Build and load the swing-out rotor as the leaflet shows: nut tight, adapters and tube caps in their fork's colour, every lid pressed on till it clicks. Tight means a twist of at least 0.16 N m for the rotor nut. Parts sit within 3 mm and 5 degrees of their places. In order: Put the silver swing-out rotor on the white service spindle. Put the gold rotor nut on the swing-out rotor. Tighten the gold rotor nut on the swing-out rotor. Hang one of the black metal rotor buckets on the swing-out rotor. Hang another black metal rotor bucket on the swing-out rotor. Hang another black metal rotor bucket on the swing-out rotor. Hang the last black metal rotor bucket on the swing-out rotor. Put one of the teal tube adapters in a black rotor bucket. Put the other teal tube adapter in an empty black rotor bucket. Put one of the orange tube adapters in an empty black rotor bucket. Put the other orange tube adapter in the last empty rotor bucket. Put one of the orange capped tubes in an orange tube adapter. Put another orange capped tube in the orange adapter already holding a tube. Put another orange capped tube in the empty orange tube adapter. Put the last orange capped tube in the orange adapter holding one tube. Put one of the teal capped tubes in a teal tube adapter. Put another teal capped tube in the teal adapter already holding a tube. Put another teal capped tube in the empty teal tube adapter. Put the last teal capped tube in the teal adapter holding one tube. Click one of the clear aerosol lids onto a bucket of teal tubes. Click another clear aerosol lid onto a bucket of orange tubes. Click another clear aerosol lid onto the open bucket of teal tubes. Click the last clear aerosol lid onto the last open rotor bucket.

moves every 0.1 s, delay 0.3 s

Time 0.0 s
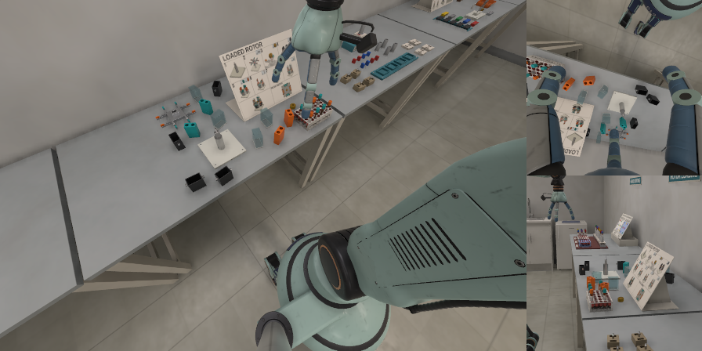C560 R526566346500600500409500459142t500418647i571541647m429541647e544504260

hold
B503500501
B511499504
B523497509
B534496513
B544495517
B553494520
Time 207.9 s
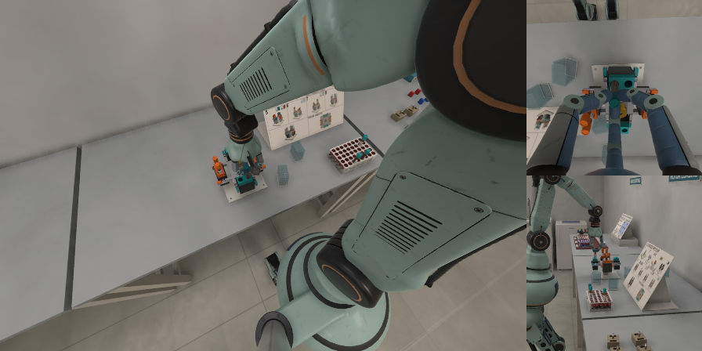C560 R488622325501600499401501514010t500488646i511507646m488508646e535507275

R500505500
R500506500
R500505500
R500500500
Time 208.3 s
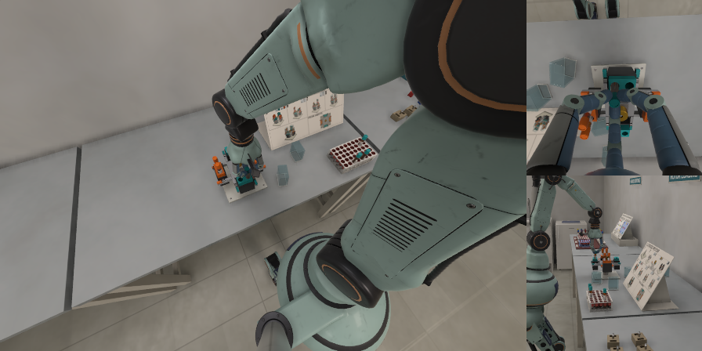C560 R488624325501600500401501514010t500488646i511507646m488508646e535507276

hold
hold
hold
hold
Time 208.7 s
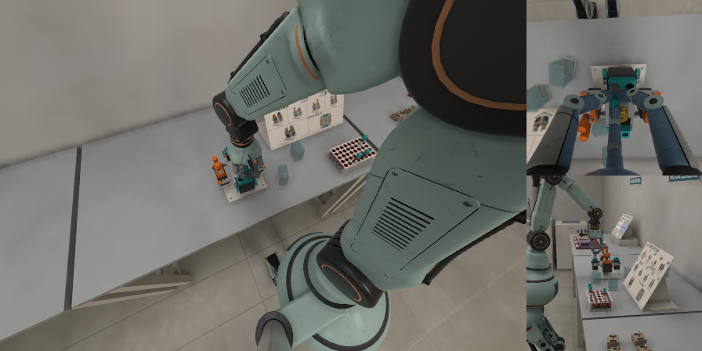C560 R488625325500600500401500514010t500488646i511507646m488508646e534507276

hold
R500500500t499511494i487493492m514493492
R500499500t500505498i494497497m506497497
R500498500t500499500i501500500m499500500
R500497500t500497500i502501500m498501500
R500496500t500496500i504502500m497502500
R500493500t500492500i506503500m494503500
R500485500m495502500
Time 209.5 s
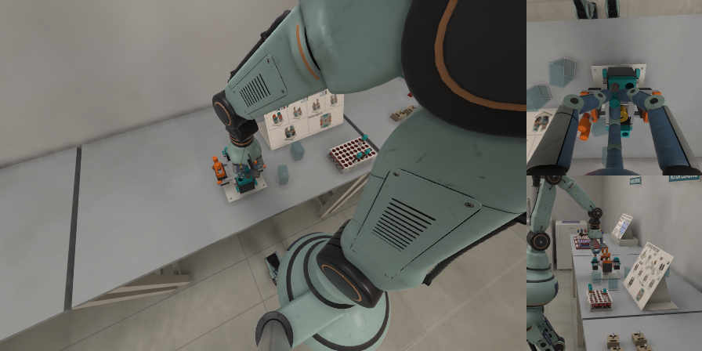C560 R488624325501600500401501514014t500486646i513508646m486509647e535507275

R504477501m497501500
R520476505500503500500
R538480510500507500500
R551488514500509500500
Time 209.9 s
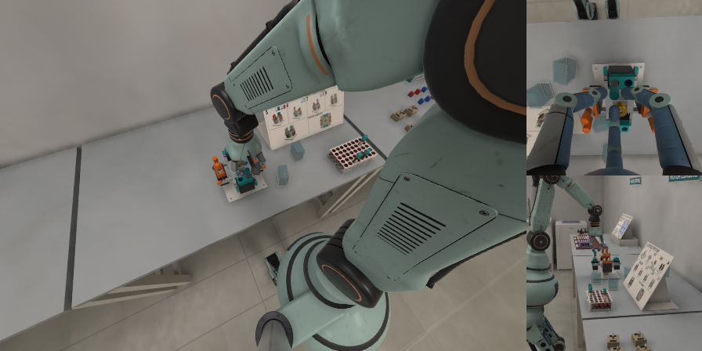C560 R489618325500600500401500514027t500479646i518510646m481511646e538506272

R557496516500510499500
R560501517500511499500
R559503516500511499500
R560504516500511499500
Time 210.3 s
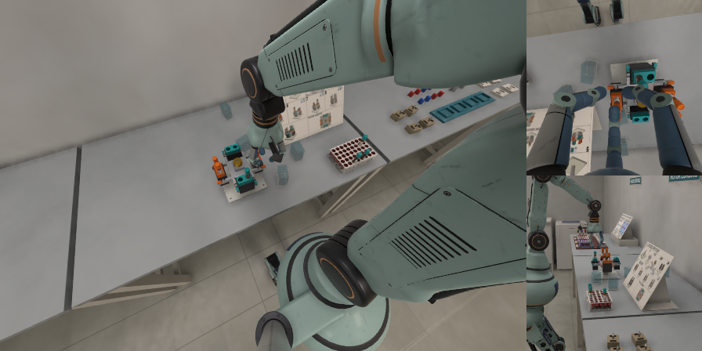C560 R510612331500600500403500526027t500478646i519511646m481511646e544505264

R559506516500511499500
R560508517500512498500
R560509517500513498500
R558511516500512499500
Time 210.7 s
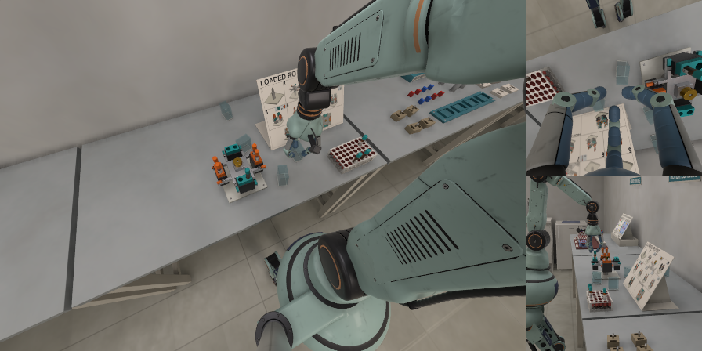C560 R532613337499600500408499539027t500478646i519511646m481511646e544504263

R558513516501512499500
R559515517501512498500
R558517516500512498500
R557520516500512499500
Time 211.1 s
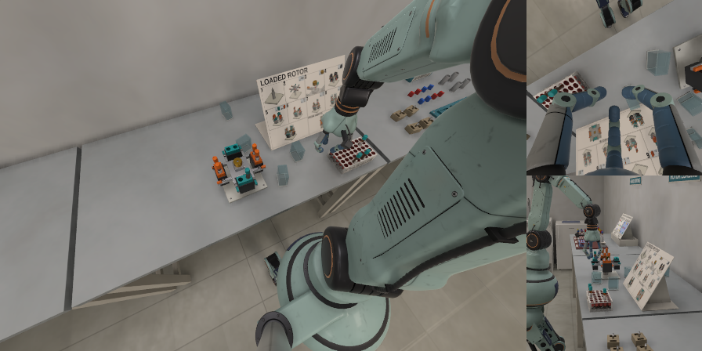C560 R558617343499600499417499556027t500478646i519511646m481511646e544505271

R555522515500511499500
R548523513500509499500
R540525511500507498500
R526523507501505498500
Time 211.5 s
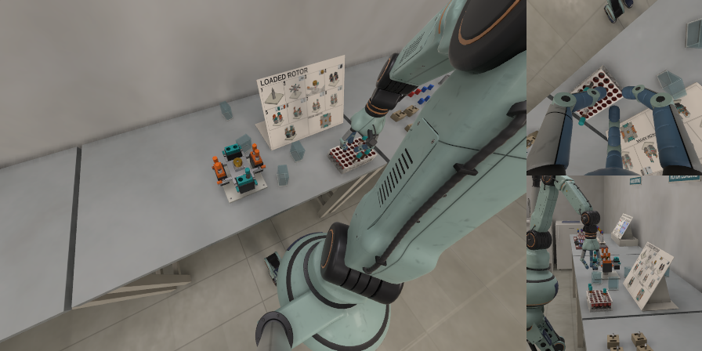C560 R586626351499600499429500571027t500478646i519511646m481511646e554510290

R512518503501503499500
R504510501
hold
hold
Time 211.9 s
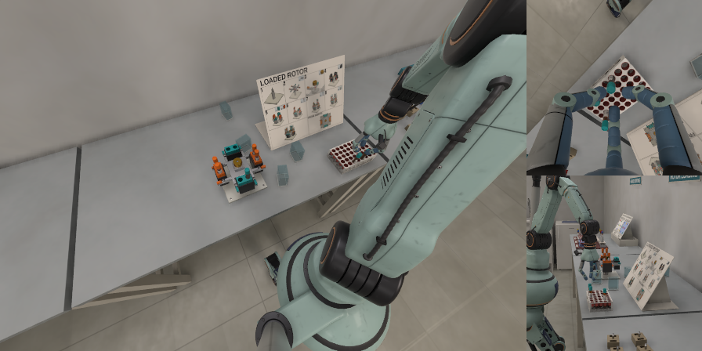C560 R598635354500600500435500576027t500478646i519511646m481511646e561515299

hold
hold
R501506499
R502511498
R502513499
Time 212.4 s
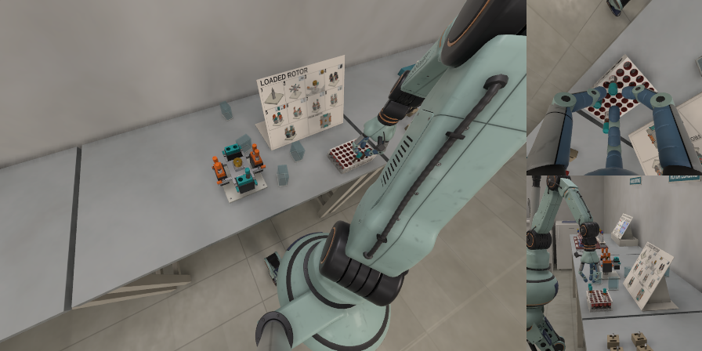C560 R598636354500600500435500576027t500478646i519511646m481511646e562516299

R500512500
R500510500
R500507500
hold
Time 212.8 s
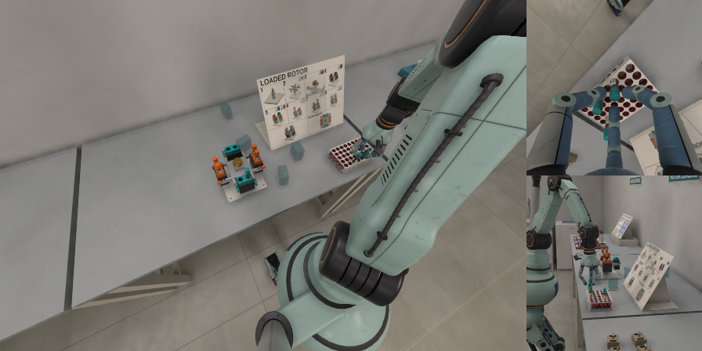C560 R598641353500600500435500576027t500478646i519511646m481511646e563517302

R500501500
hold
hold
Rt500505500i496498500m505497500
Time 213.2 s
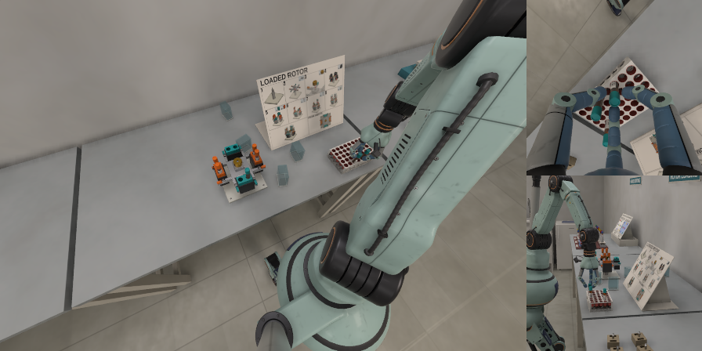C560 R599643353500600500435500576027t500478646i519511646m481511646e564518303

Rt500501500i499499500m502499500
Rt500505498i493496497m507496497
Rt500504500i496498500m504498500
Rt500503501i498499501
Rt500502502i499499502m501499502
Rt500504501i497498501m503498501
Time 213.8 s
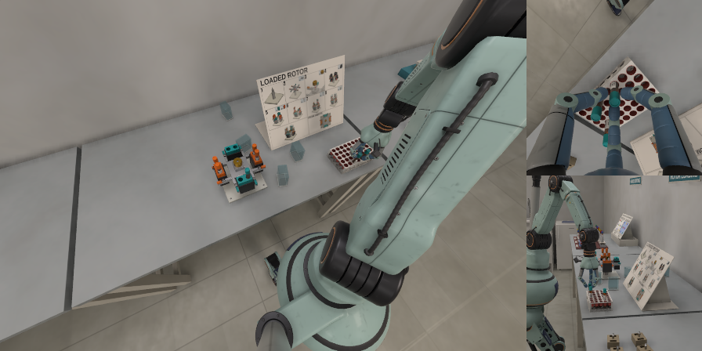C560 R599643353500600500435500576021t500481646i516509646m484509646e564518303

Rt500504498i495497498m505497498
Rt500508495i489494493m511494493
Rt500511494i486492491m514492491
R500498500t500511494i486492491m514492491
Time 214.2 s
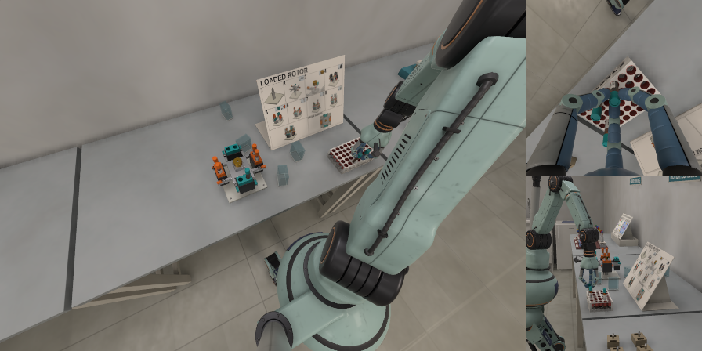C560 R599643353500600500435500576013t500486647i513507647m487507647e564518303

R500487500i485492491
R499475500m514493491
R493463497500499500500
R485455494499498501500i485491491
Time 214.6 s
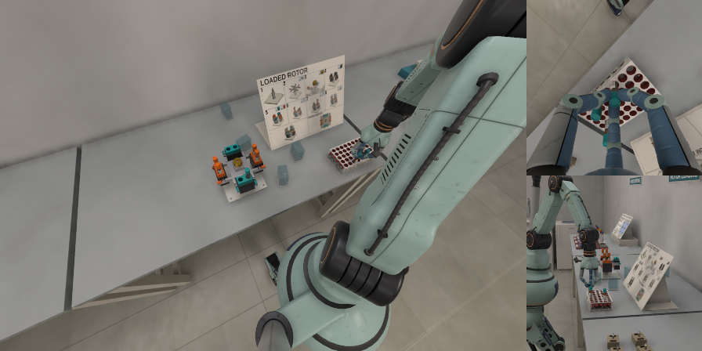C560 R599642353500600500435500576010t500487646i512507646m489506646e564518303

R469459488498497501500
R455468482497495501500
R447476479497494502500
R444480479497494502500
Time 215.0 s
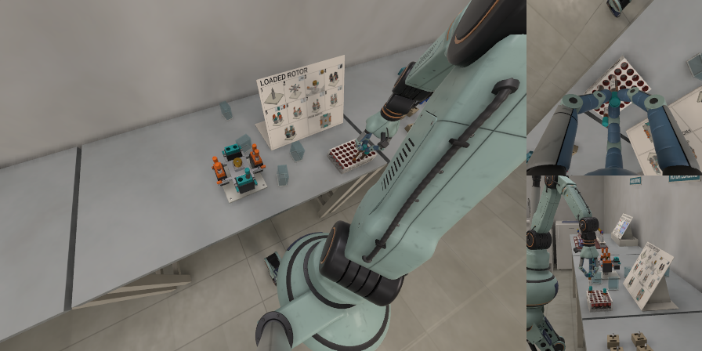C560 R595627352500600500434500575010t500487646i512507646m489506645e558512293

R443483479496493502500
R442485479496493502500
R441487480496494503500
R440488480496493503500
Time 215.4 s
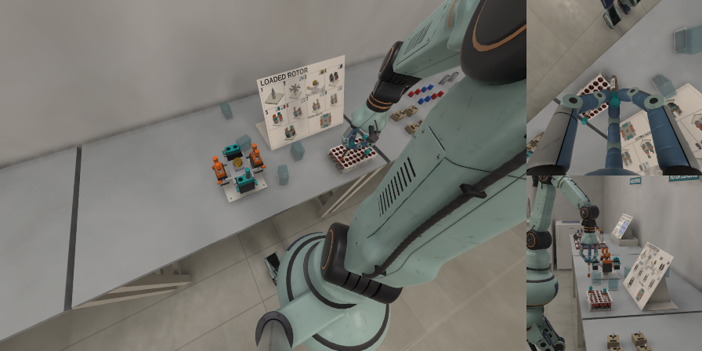C560 R570614343499600496428502569010t500487646i512507646m489506645e545506274

R441490481496493502500
R440490482496493502500
R439491482496493503500
R439492482496493503500
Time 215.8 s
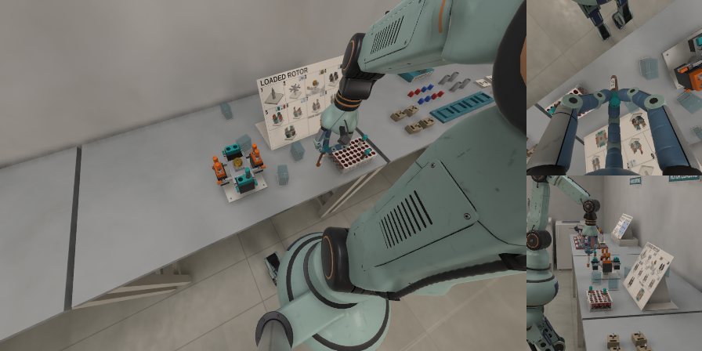C560 R545609334498600491421504561010t500487646i512507646m489506645e543504263

R439492483496493503500
R440493483497493503500
R439496484498493502500
R440499486500493502500
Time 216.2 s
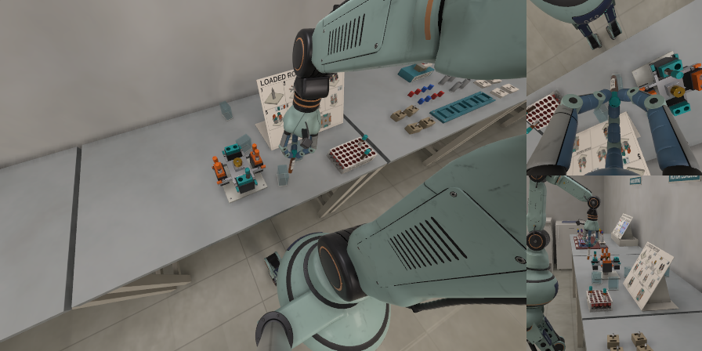C560 R521605328498599486415505553010t500487646i512507646m489506645e544504261

R445506492504493501500
R456513498509494500500m514494493
R472516503510496500500
R484515505510498500500
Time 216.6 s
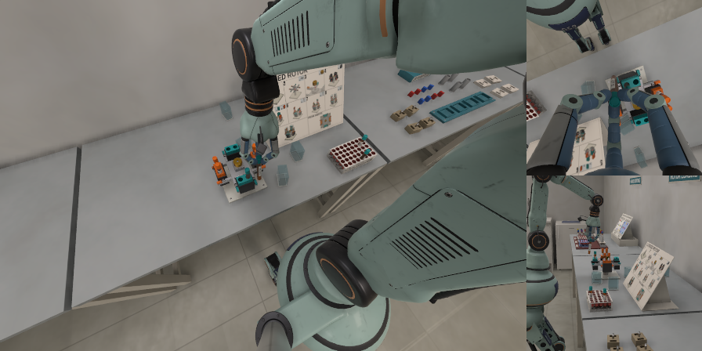C560 R492603321498599485410505542010t500487646i512507646m489506645e541505268

R493510504
hold
hold
hold
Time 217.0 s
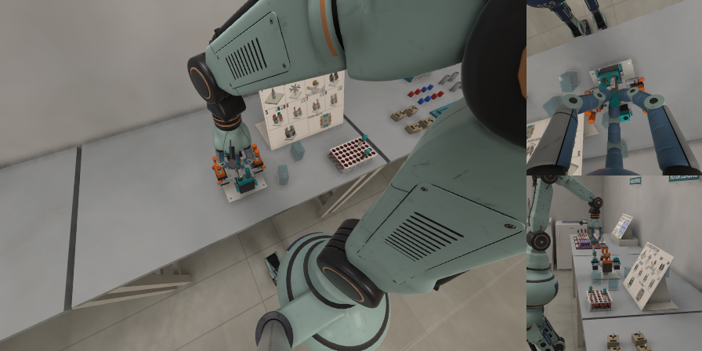C560 R481609322501600499407501538010t500487646i512507646m489506646e538506271

hold
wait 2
R500501501
hold
R500501501
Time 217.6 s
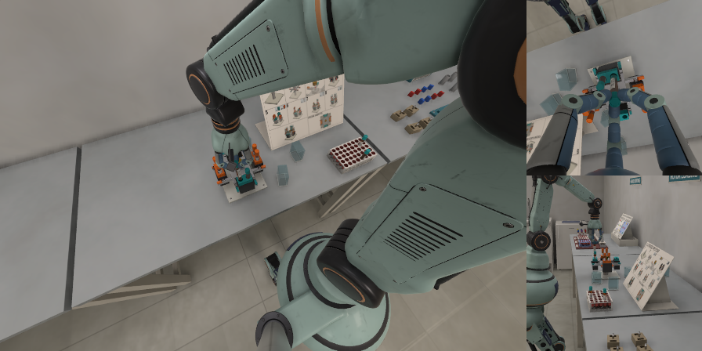C560 R481610322500600499407500538010t500487646i512507646m489506646e538506271

R500502501
R500503500
R500504500
R500505500501500500500
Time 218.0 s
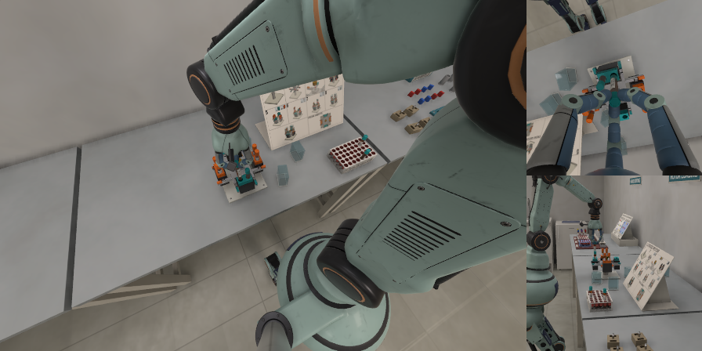C560 R481610323500600499407500538010t500487646i512507646m489506646e538506271

R500506500
R500506500
R501506500
R501507500i485490490m515494492
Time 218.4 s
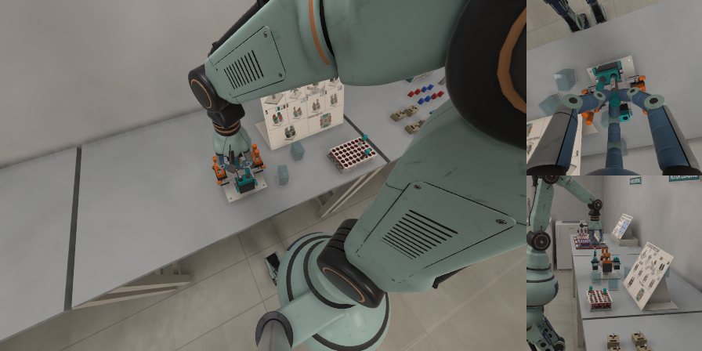C560 R481612323500600500407500538010t500487646i512507646m489506646e537506272

R500506500
R500505500
R500505500
R500505500
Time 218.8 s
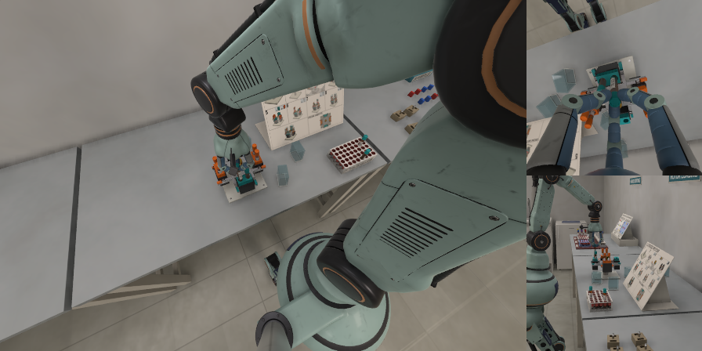C560 R482615323500600500407500538010t500487646i512507646m489506646e536506273

R500506500
R500506500
R500506500
R501506499
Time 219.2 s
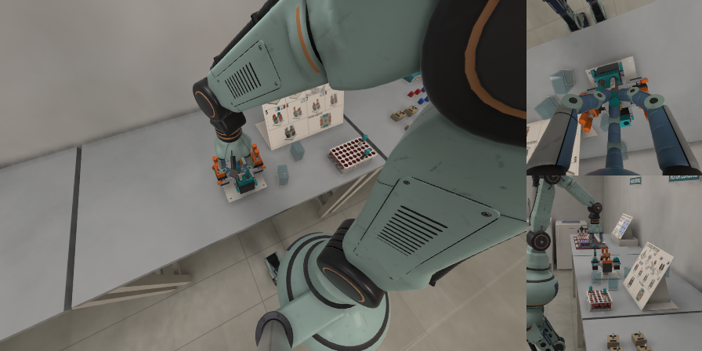C560 R481617323500600500407500538010t500487646i512506646m489506646e535507274

R501505500
R500505500500500501500
R500505500
R500505500
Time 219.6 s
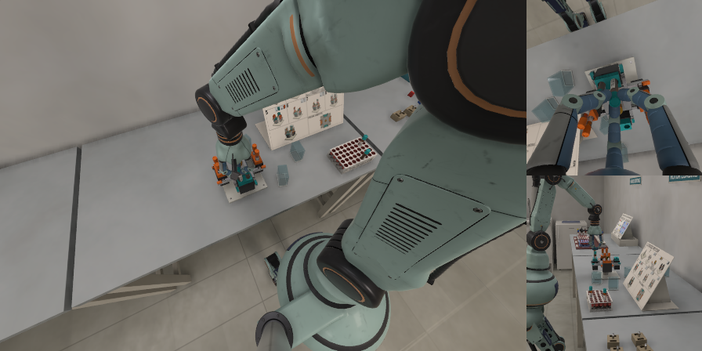C560 R482620323500600500407500538010t500487646i512506646m489506646e534507275

R500506500
R500506500
R500506500
R500506500
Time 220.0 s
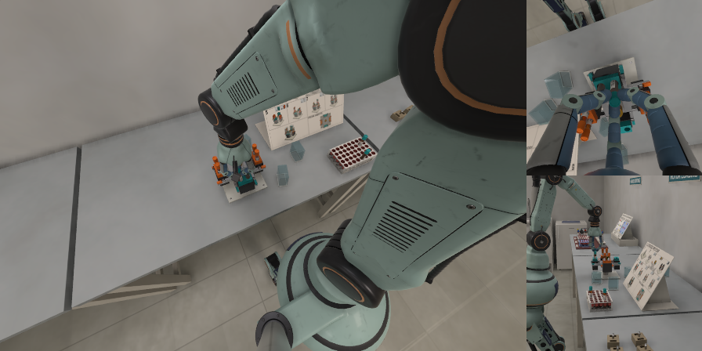C560 R482622323499600500407499538010t500487646i512506646m489506646e533507276

R500505500
R500505500
hold
R500500500
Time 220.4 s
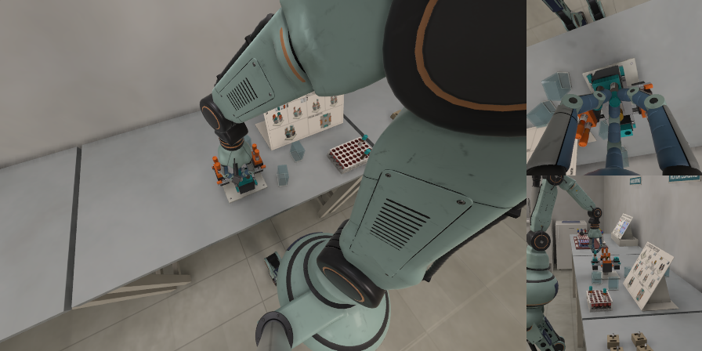C560 R482625323499600500407499538010t500487646i512506646m489506646e532508277

hold
hold
hold
hold
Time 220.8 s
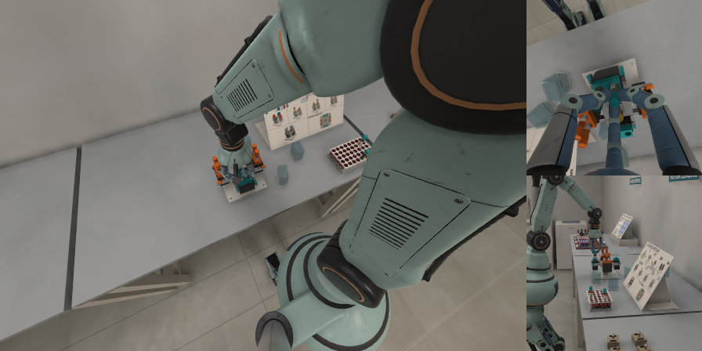C560 R482625323499600500407499538010t500487645i512506646m489506646e532508277

hold
R500499500t501508496i486493492m512495493
Rt500503498i494497497m505498497
R500498500t500499500i501500500m499500500
R500497500t500497500i502501500m498501500
R500496500t500496500i504502500m496502500
R500493500t500494500i505503500m494504500
R501485500
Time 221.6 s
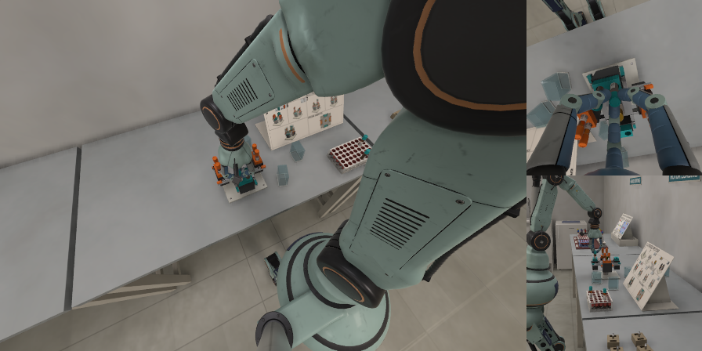C560 R482624323499600500407499538013t500485646i514507646m488507646e533508276

R505477501500501500500t500497501
R521476506500503500500m498501501
R539480511501504500500t500499501
R552489514501505500500
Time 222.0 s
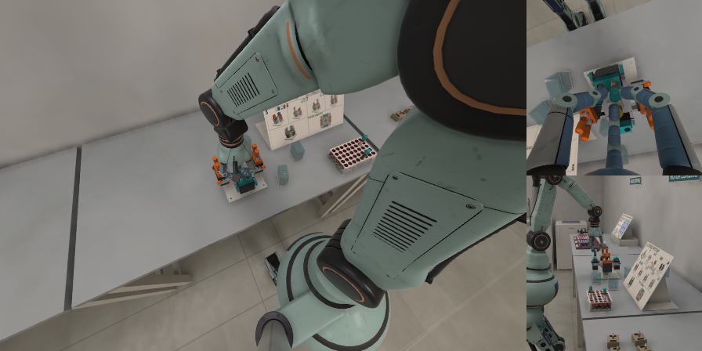C560 R482619323499600500408499538025t500479646i518510646m483510646e536506273

R559497516501506500500
R561503517501507500500
R560505517501507500500
R559507517501507499500
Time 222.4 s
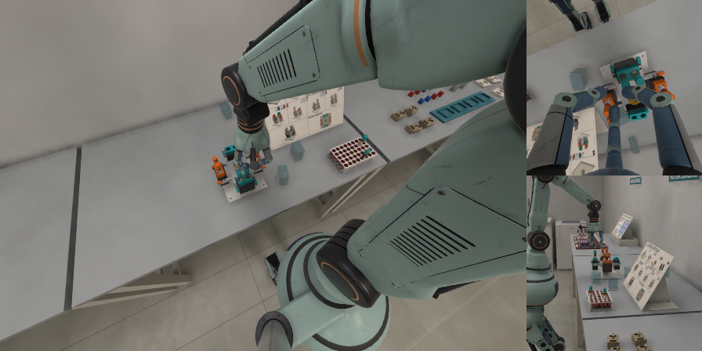C560 R497612327498600501410498543027t500478647i519510646m481511647e543505266

R560508517501507499500
R561508518500506499500
R561508518499505499500
R561509518498505499500
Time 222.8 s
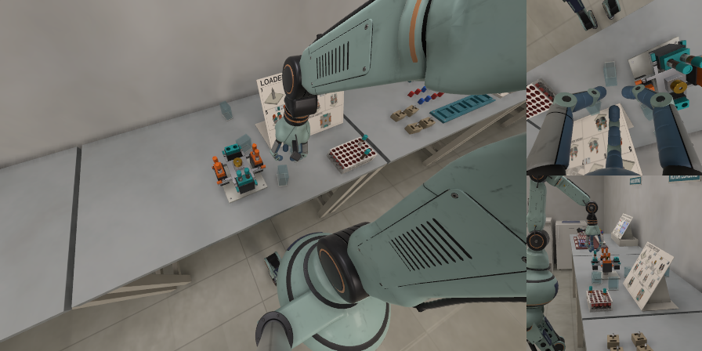C560 R527614335497600502415496553028t500478647i519510646m481511647e544504262

R560510518496505498500
R561511518497506498500
R560511518499507498500
R559511518500507497500
